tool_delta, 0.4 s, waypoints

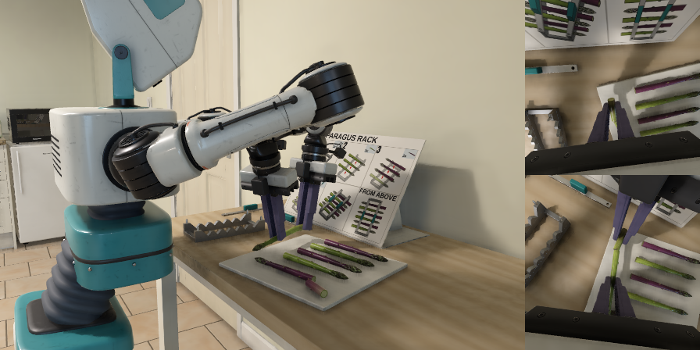R 34 321 1009, 15 97 21, 81 0 -59, 11. L 106 324 1096, -14 98 -11, 62 0 -78, 14. Base. Camera 376, 0 18 98, 100 0 0

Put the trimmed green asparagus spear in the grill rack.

R499507500503500489489 L500502500501500506486
